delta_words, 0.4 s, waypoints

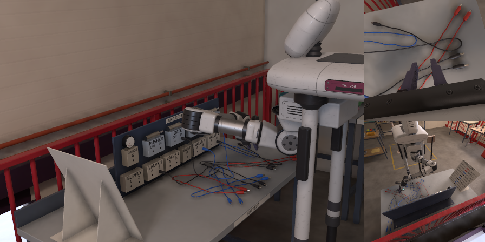R 320 727 1925, 33 79 51, 84 0 -54, 28. Base. Camera 824, -1 29 96, 100 4 0

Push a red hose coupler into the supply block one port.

R left 41 down 7 near 68 cw 28 tipright 1 B500500500
